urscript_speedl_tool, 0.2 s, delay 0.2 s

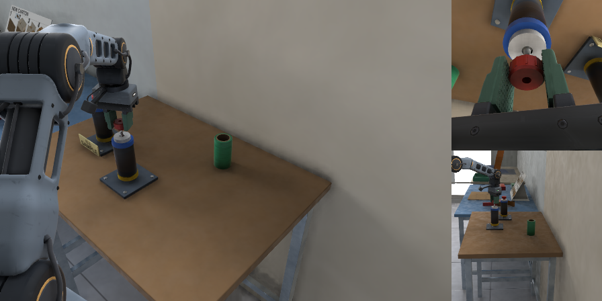R -264 469 799, 0 100 0, -99 0 17, 32. Base. Camera 662, 2 57 82, 100 -3 0

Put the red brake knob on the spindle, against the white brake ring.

speedl(in_tool([0.003, 0.003, 0.022, 0.00, 0.00, 0.00]), a=5)
rq_move(255)
set_base([0.000, 0.000, 0.00])
